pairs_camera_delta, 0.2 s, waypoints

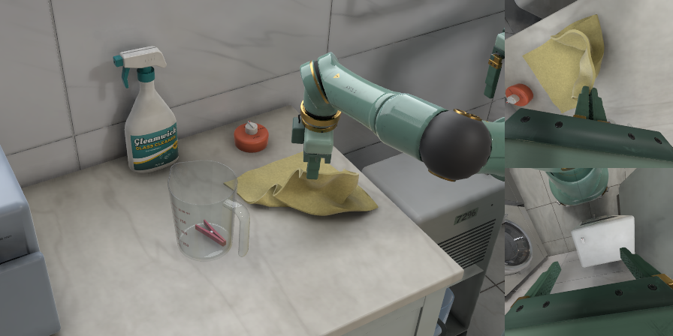R 540 -176 1518, -1 78 63, -87 30 -39, 110. L 110 4 1331, -4 71 71, -6 70 -71, 3. Camera 1750, 1 -78 -63

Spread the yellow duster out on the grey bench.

R: position x=+0 y=+0 z=+0 | L: position x=+1 y=+9 z=-17 rotation rx=+1.2 ry=-3.3 rz=-2.4 grip=+2
